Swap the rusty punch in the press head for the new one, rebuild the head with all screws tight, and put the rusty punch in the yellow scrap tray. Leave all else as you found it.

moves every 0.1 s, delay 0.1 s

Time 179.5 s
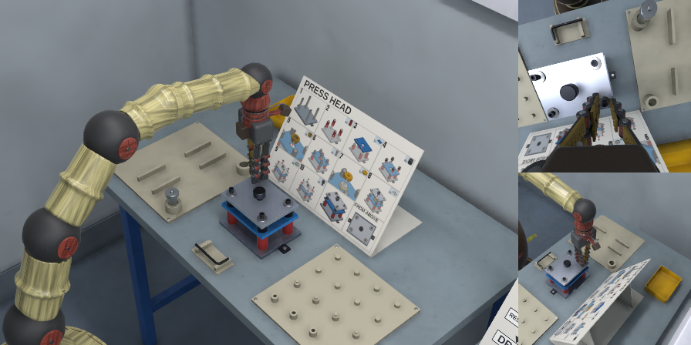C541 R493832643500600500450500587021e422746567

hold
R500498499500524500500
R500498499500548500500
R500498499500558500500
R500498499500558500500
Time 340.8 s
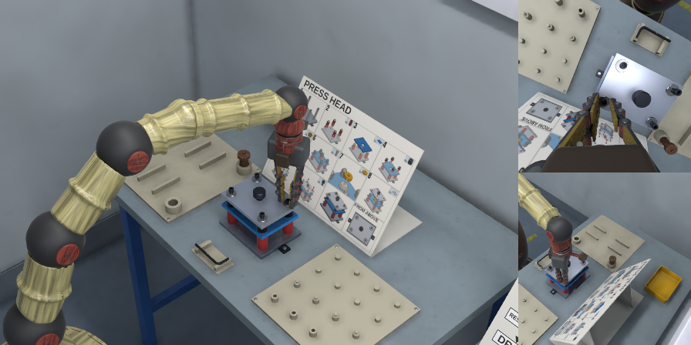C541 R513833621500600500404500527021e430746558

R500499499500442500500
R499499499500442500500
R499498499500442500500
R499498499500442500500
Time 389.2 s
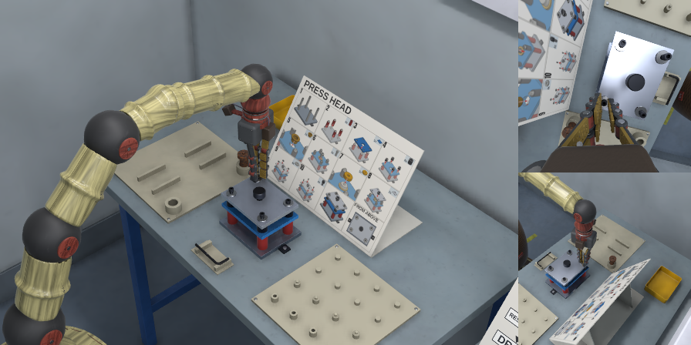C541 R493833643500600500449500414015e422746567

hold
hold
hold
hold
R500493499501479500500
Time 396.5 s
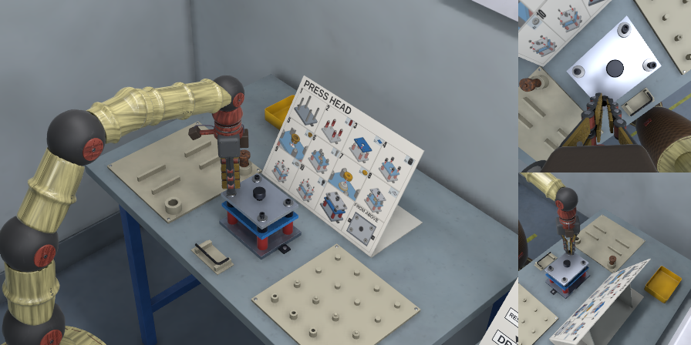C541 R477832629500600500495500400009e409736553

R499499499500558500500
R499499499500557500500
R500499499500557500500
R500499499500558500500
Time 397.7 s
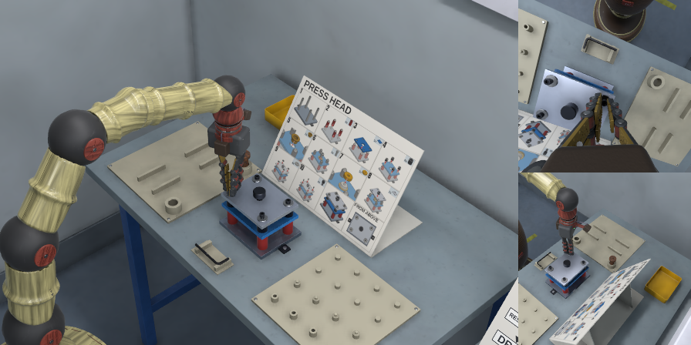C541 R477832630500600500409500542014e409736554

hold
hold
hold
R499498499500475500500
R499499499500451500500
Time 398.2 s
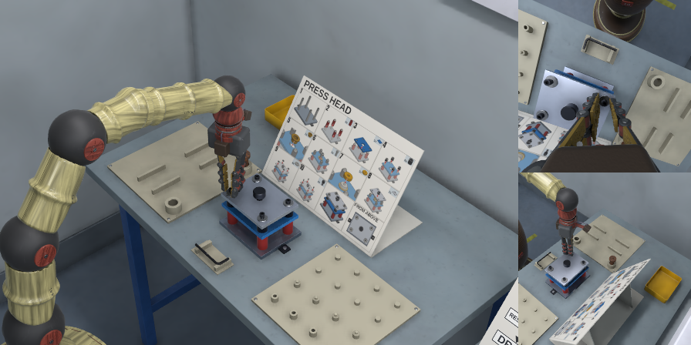C541 R477832629500600500408500538021e409736554

R499499499500442500500
R500498498501442500500
R500498498501442500500
R500498498500442500500
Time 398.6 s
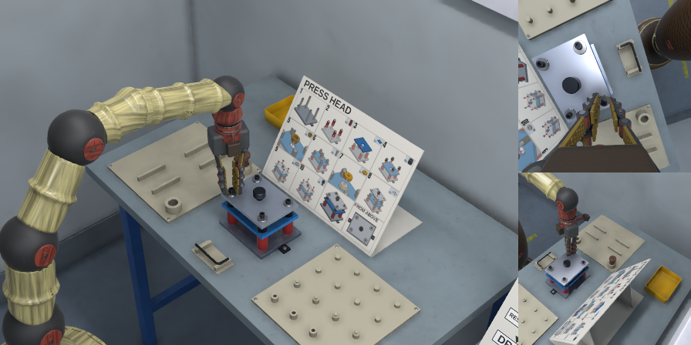C541 R477832629500600500411500455021e409736554

R500499499500442500500
R501498499500442500500
R500498499500442500500
R500498499500442500500
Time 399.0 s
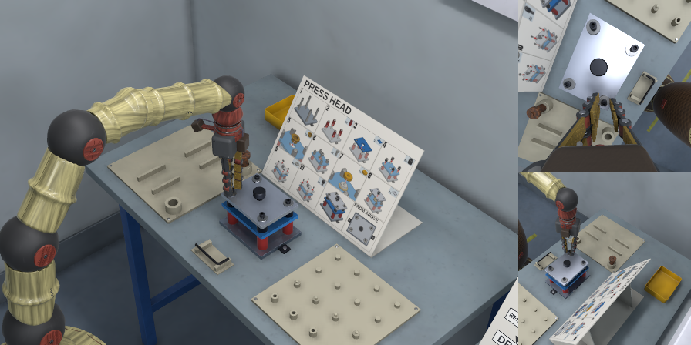C541 R477832629500600500477500403021e409736554

R500499499500442500500
R500499499500442500500
R500498499500442501500
R500498499500442501500
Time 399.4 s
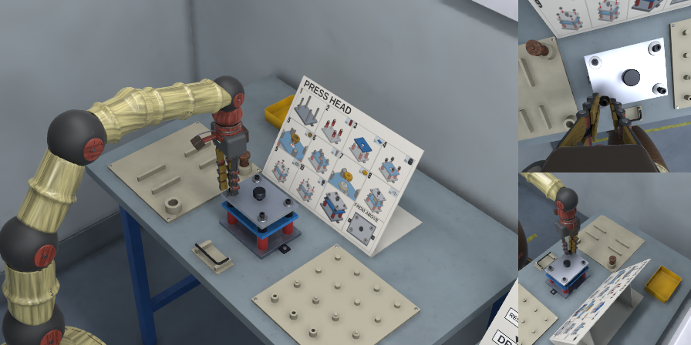C541 R477832629500600500560500420021e409736554

R501499499500442500500
R500499499500442500500
R499498499500442500500
R499498499500442500500
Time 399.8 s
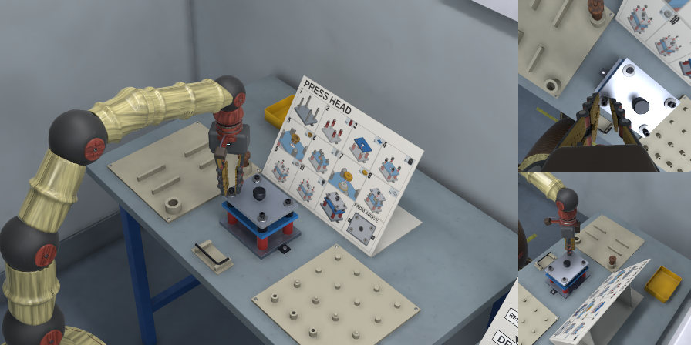C541 R477832630500600500600500494021e409736554

R500498499500442500500
R500499499501442500500
R500499499501442500500
R499498499500442500500
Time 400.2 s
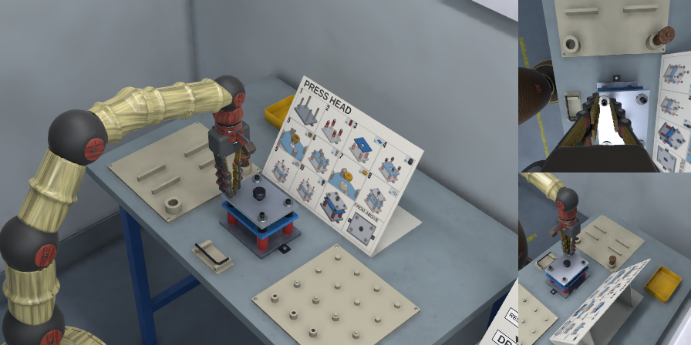C541 R477832630500600500568500573021e409736554

R499498499500442500500
R499499499500442500487
R499499499500442500500
R499498499500445500500
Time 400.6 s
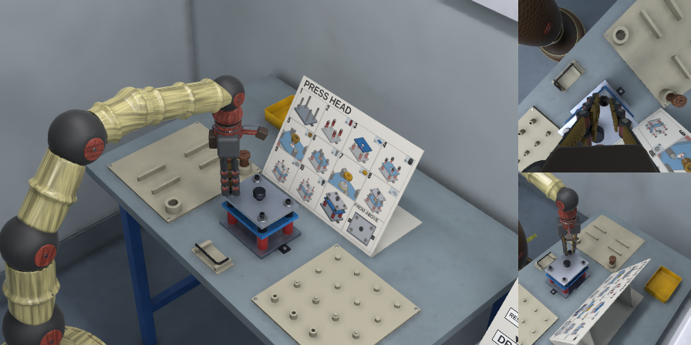C541 R477832630500600500488500599021e409736554

R500498499500466500500
R500498498500488500500
hold
hold
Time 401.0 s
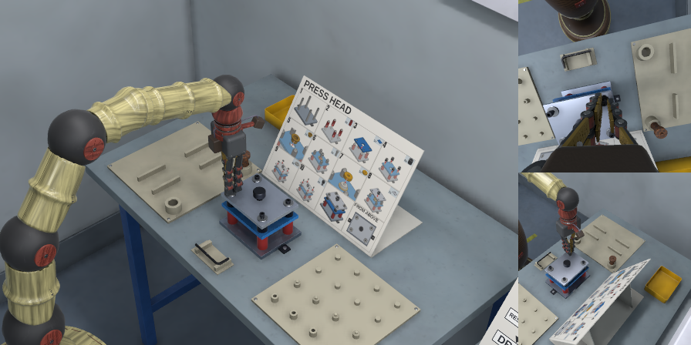C541 R477832630500600500449500586011e409736554

hold
R500498498500500500496
R500498498500500500504
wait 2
R500498499500524500500
R500498499500549500500
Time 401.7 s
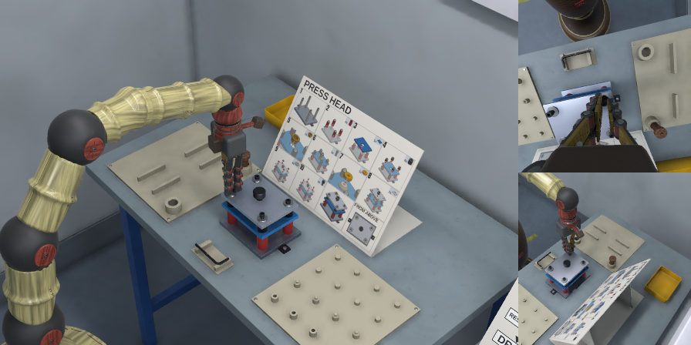C541 R477832630500600500452500588010e409736554

R500498498500558500500
R500498498500558500500
R500499498500558500500
R500499498500557500500
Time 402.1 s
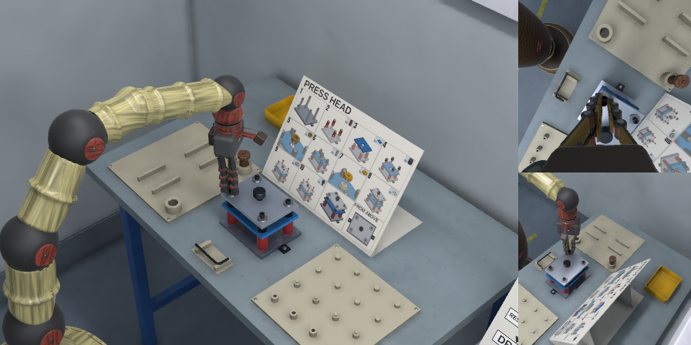C541 R477832630500600500535500593010e409736554

R500499498500557500500
R500499498500558500500
R500499498500558500500
R499499498500558500500
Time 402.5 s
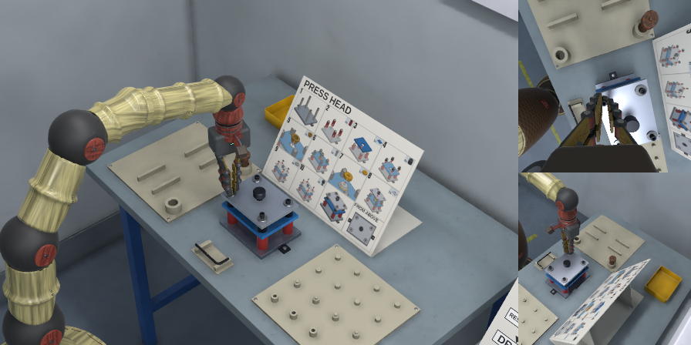C541 R478832630500600500594500534010e409736554

R499499498500558500500
R499499498500558500500
R499499498500558500500
R499499498500558500500
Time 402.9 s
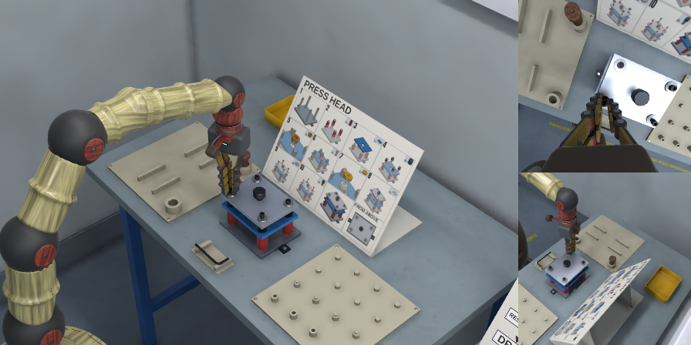C541 R478832629500600500586500450010e409736554

R499499498500558500500
R499499498500558500500
R499499499500558500500
R499499499500558500500
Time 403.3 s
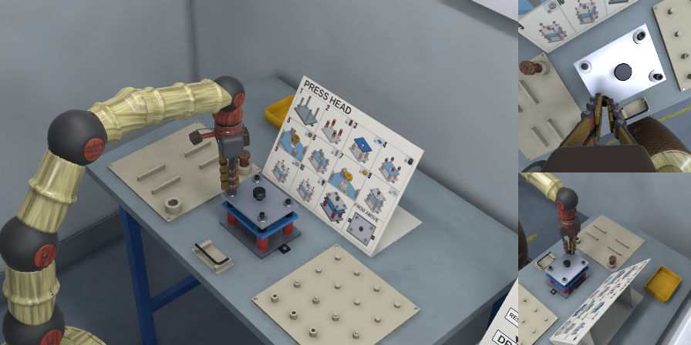C541 R477832629500600500517500401010e409736553

R499499499500558500500
R499499499500558500500
R499499499500558500500
R499499499500558500500
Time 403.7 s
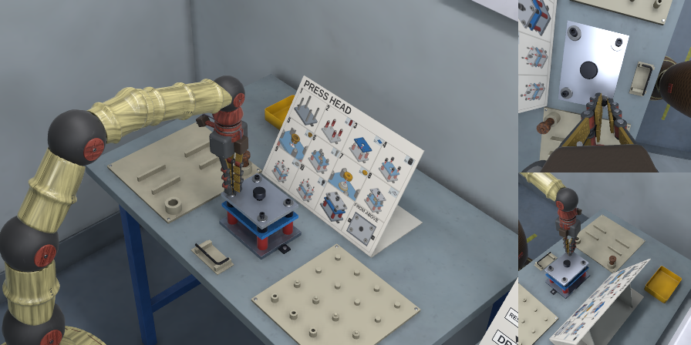C541 R477832629500600500435500424010e409736554

R499499499500558500500
R499499499500558500500
R500499499500557500500
R500499499500554500511
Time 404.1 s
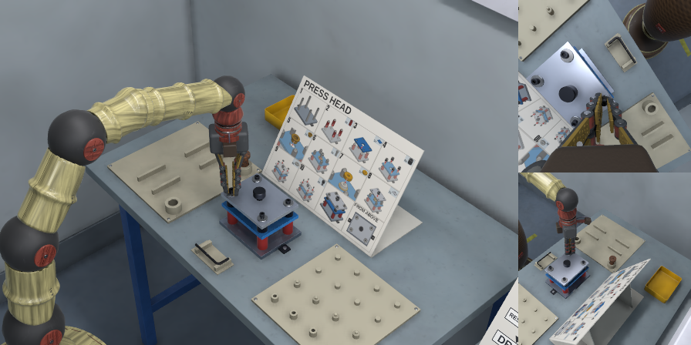C541 R477832630500600500400500500010e409736554

R500499499500535500500
R500499499500514500500
hold
hold
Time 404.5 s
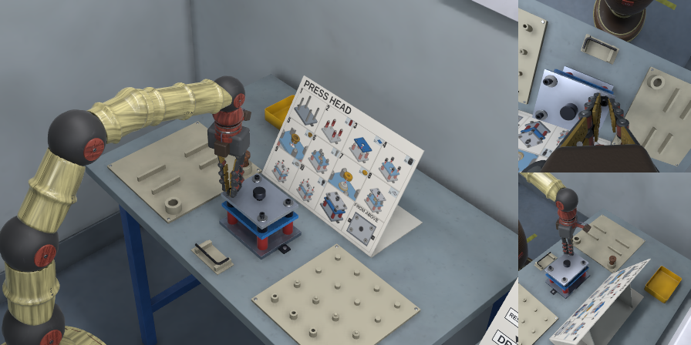C541 R477832630500600500409499542019e409736554

hold
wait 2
R499498498500476499500
R499498498500452500500
R499498499500443500500
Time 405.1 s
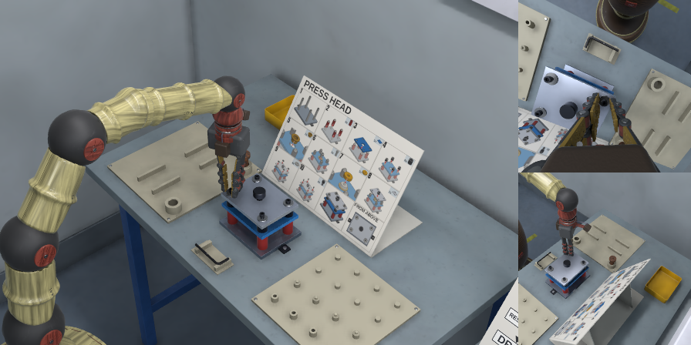C541 R477832629500600500404500529021e409736554

R501498499500442500500
R500498498500442500500
R500498498500442500500
R500498498500442500500
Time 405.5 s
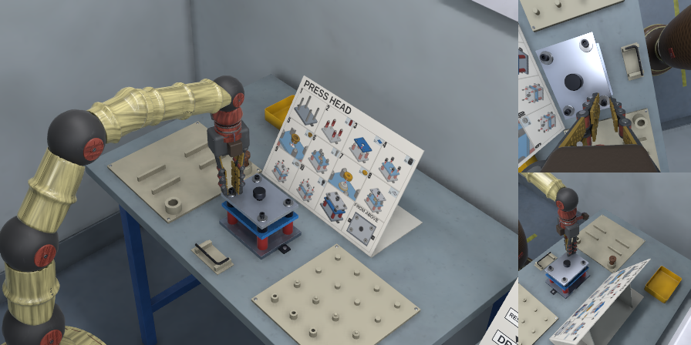C541 R477832629500600500416500446021e409736554

R500499499500442500500
R500499499500442501500
R500498499500442501500
R501498499500442500500
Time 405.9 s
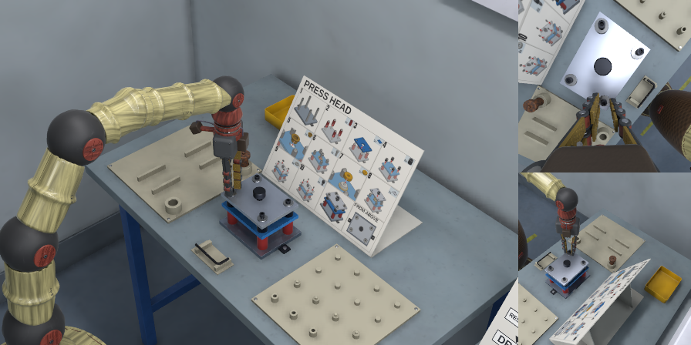C541 R477832629500600500488500401021e409736554

R500499499500442500500
R500499499500442500500
R500498499500442500500
R500498499500442500500
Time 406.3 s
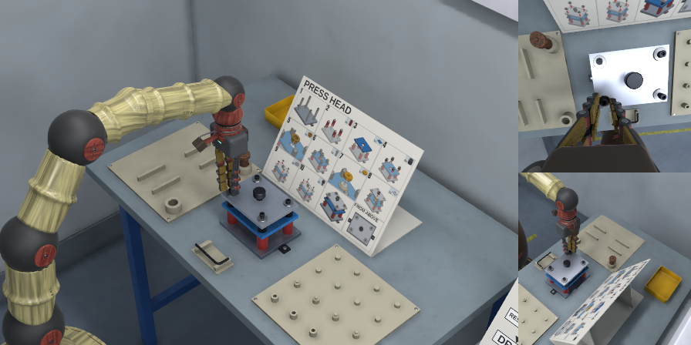C541 R477832629500600500568500427021e409736554

R500498499500442500500
R500499499500442500500
R500499499500442500500
R499499499500442500500
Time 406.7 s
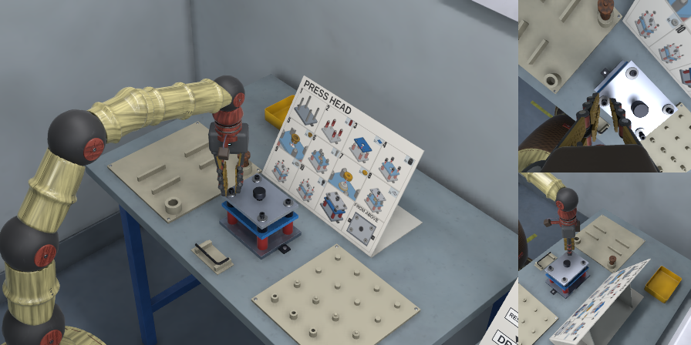C541 R477832629500600500600500505021e409736554

R499498499500442500500
R499498499500442500500
R500498499500442500500
R500499499500442500500
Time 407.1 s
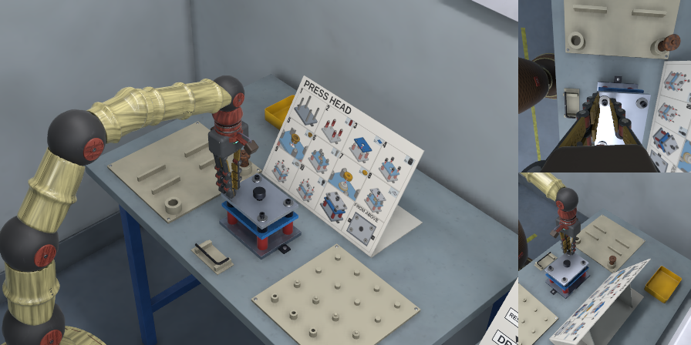C541 R477832630500600500560500580021e409736554

R500499499500442500487
R499499499500442501500
R499498499500446501500
R499498499500466500500
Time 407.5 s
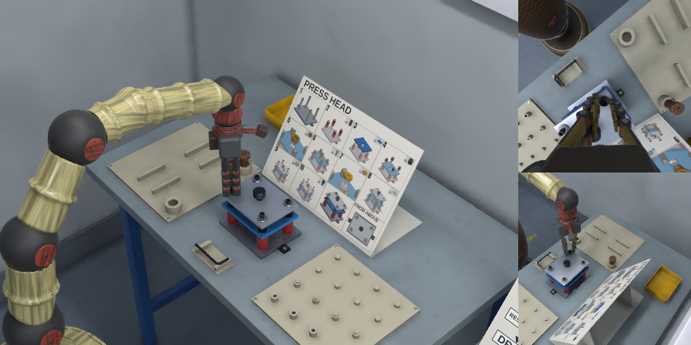C541 R477832630500600500478500597021e409736554

hold
hold
hold
R500498499500500500496
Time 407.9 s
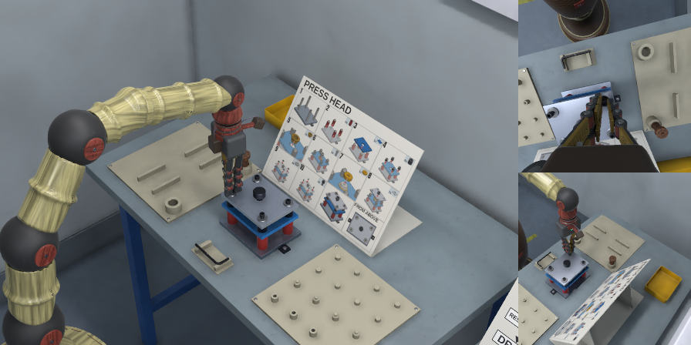C541 R477832630500600500450500586011e409736554

R500498499500500500496
R500498499501500500504
hold
hold
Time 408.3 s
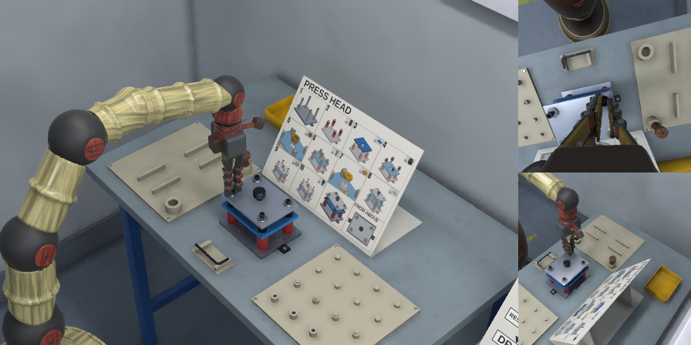C541 R477832630500600500450500586010e409736554

R500498499500524500500
R500498499500548500500
R500499499500557500500
R500499498500557500500
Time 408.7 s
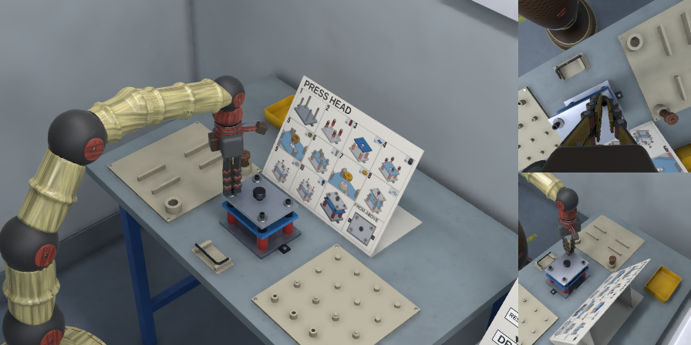C541 R477832630500600500482500598010e409736554

R500499498500558500500
R500499498499558500500
R499499498499558500500
R499499498500558500500
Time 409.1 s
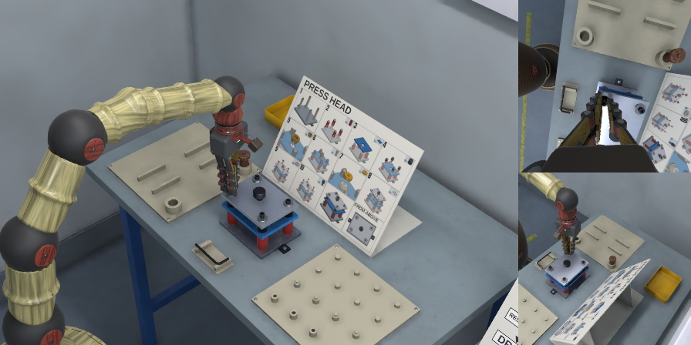C541 R478832630500600500564500577010e409736554

R499499498500558500500
R499499498500558500500
R499498498500558500500
R499498498500558500500
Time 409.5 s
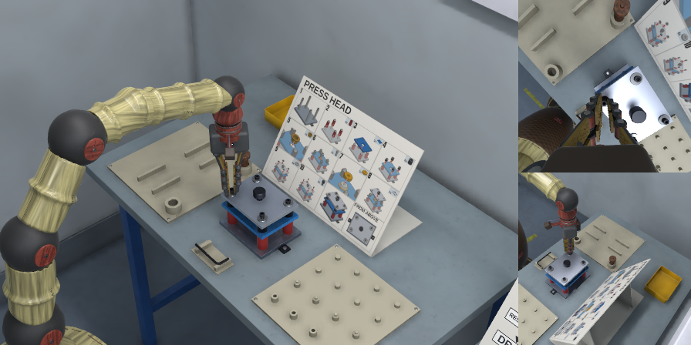C541 R478832630501600500600499501010e409736554

R499498498500557500500
R499498498500557500500
R499498498501558500500
R499499499501558500500
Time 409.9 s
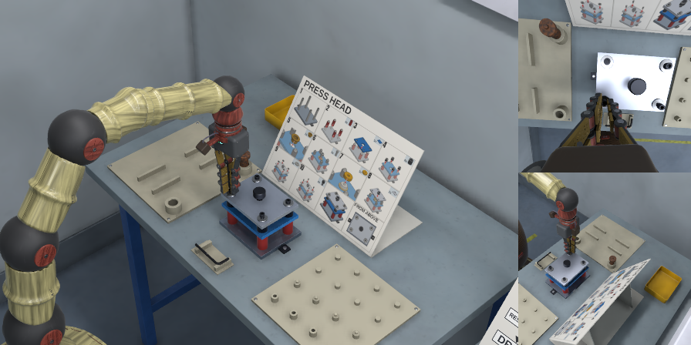C541 R477832629501600500566499424010e409736554

R499499499500558500500
R499499499500558500500
R499499499500558500500
R499499499501558500500
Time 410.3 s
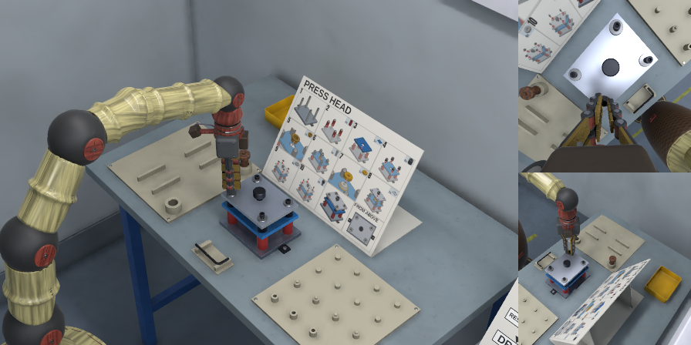C541 R477832629501600500484500401010e409736554

R499499499501558500500
R499499499500558500500
R499499499500558500500
R500499499500557500500
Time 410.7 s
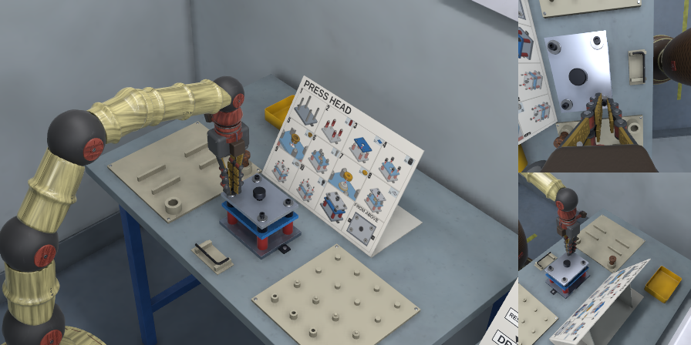C541 R477832629500600500414500449010e409736554

R500499499500557500500
R500499499500554500511
R500499498500535500500
R500498498500514500500
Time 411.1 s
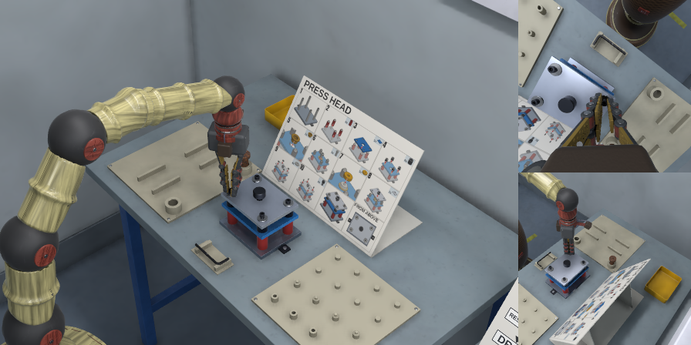C541 R477832630500600500405500530010e409736554

hold
R499498499
R499499499500500500500
hold
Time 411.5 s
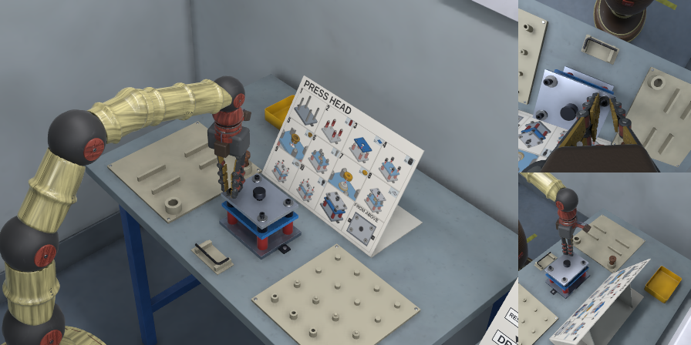C541 R477832629500600500409500542021e409736554

hold
R500498499
hold
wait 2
R500498499500476500500
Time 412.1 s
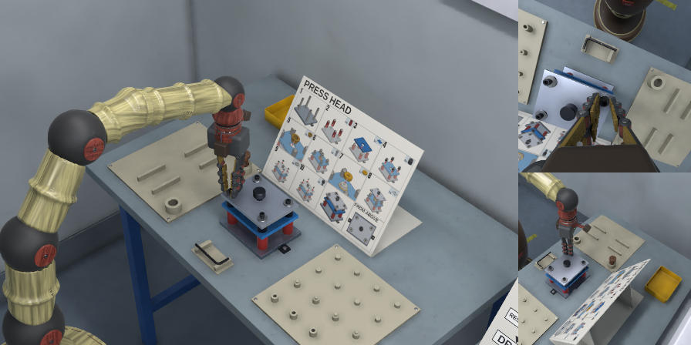C541 R477832630500600500409500542021e409736554

R500498499500452500500
R500499499500443500500
R500499498500442500500
R500499498500442500500
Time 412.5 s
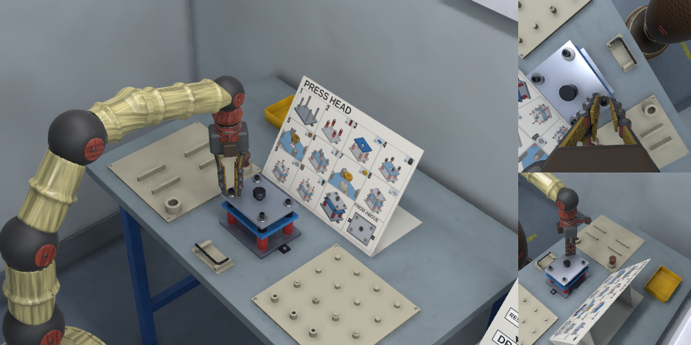C541 R477833630500600500403500476021e409736554

R500498498501442500500
R500498498500442501500
R500498499500442500500
R500499499500442500500
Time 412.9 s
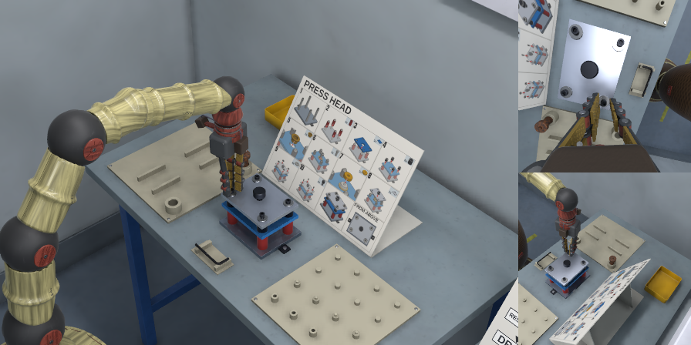C541 R477832629500600500456500410021e409736554

R500499499500442500500
R500498499500442500500
R500498499500441500500
R500498499500441501500
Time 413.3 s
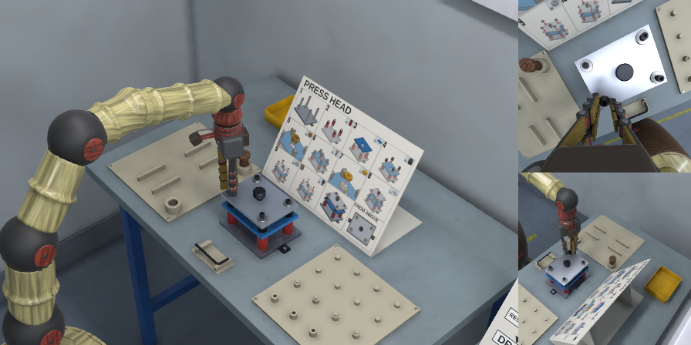C541 R477832629500600500541500409021e409736554

R500498499500442501500
R501499499500442500500
R500499499500442500500
R499499499500442500500
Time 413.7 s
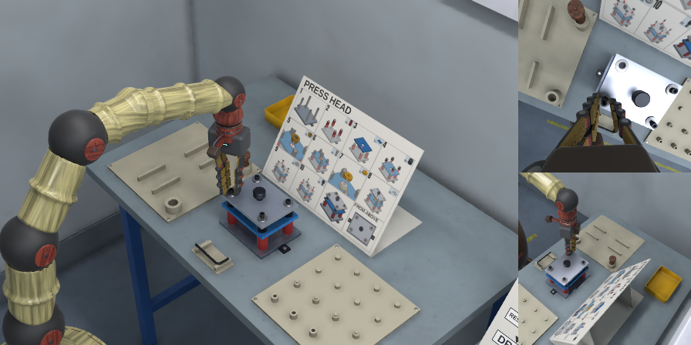C541 R478832629500600500596500473021e409736554

R499498499500442500500
R500498499500442500500
R500498499500442500500
R500499499500442500500
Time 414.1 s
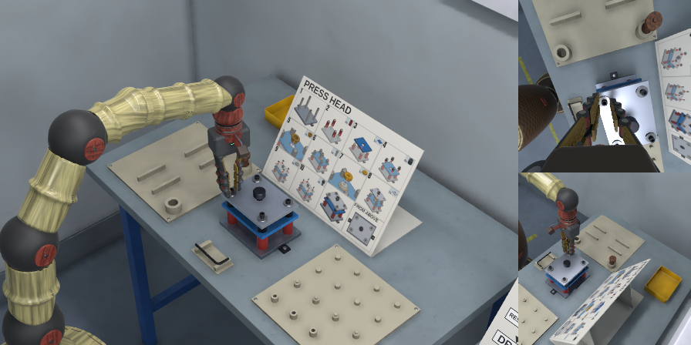C541 R477832630500600500582500557021e409736554

R499499499500442500500
R499499499500442500500
R499498499500442501487
R499498499500442501500
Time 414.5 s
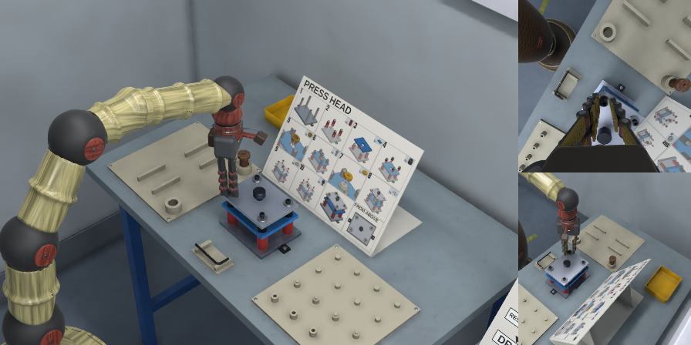C541 R477833630500600500510500600021e409736554

R500498499501446500500
R500499498501466500500
hold
hold
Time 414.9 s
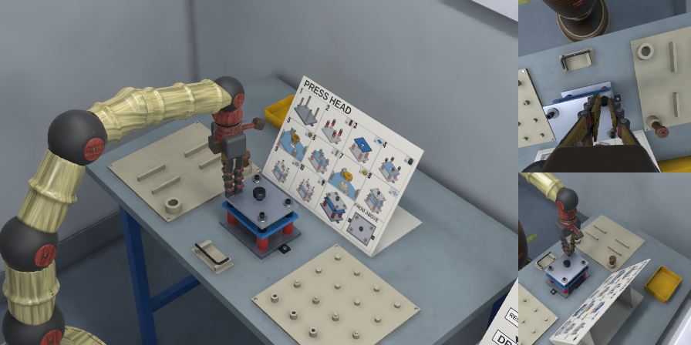C541 R477833629500600500449500586015e409736554

R500498499500500500500
hold
R500498499500500500496
hold
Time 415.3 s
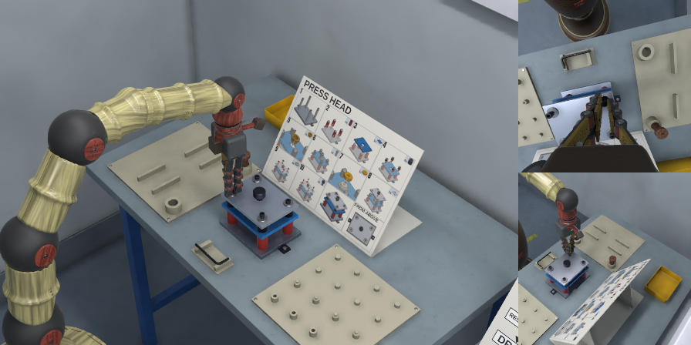C541 R477833630500600500449500586011e409736554

hold
R499498498500524500500
R500498498500549500500
R500498498500558500500
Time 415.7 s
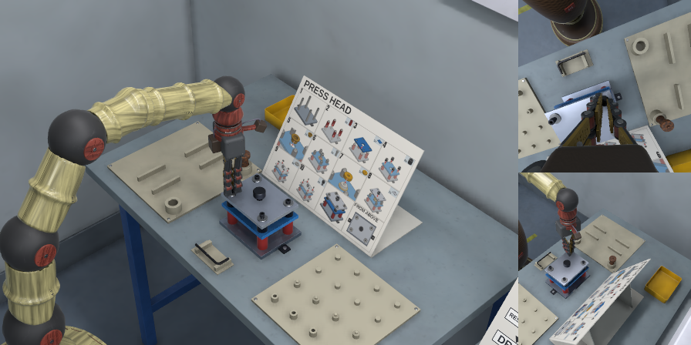C541 R477833630500600500471500596009e409736554

R500498498500559500500
R500498498500559500500
R500498498500558500500
R500498498499558500500
